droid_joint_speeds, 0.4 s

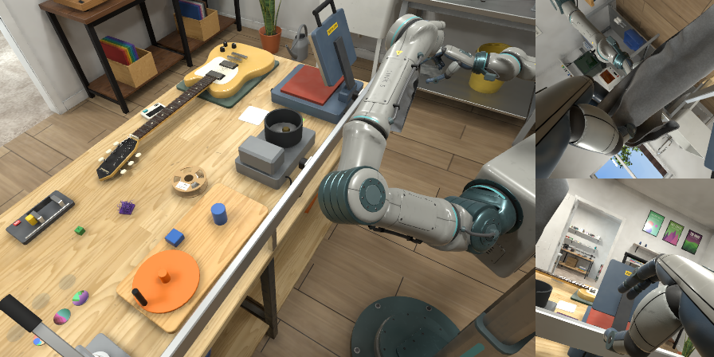R joints 78 97 107 132 76 14 -152, 521 -192 1155, 50 53 -69, 72 19 67, 50, tips 15 15 122, 24 80 123, 7 80 123, -9 31 78, -18 32 70. L joints 147 58 75 118 -35 -46 -85, 461 12 1350, 88 -39 -25, 46 83 31, 0, tips 18 -49 120, 22 -62 122, 3 -47 123, -13 -50 120, -28 -65 107. Torso joints 830. Camera -66 728 1782, 58 -32 -75, -53 -85 -4

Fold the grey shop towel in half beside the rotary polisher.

[0.00, 0.00, 0.00, 0.00, 0.00, 0.00, 0.00, 0.47, 0.000, 0.000, 0.000, 0.000, 0.000, 0.000, 0.000, 0.000, 0.000, 0.000, 0.000, 0.000, 0.000, 0.000, 0.000, 0.01, 0.00, -0.03, -0.02, -0.02, -0.01, 0.03, 1.00, 0.000, 0.000, 0.000, 0.000, 0.000, 0.000, 0.000, 0.000, 0.000, 0.000, 0.000, 0.000, 0.000, 0.000, 0.000, 0.000]
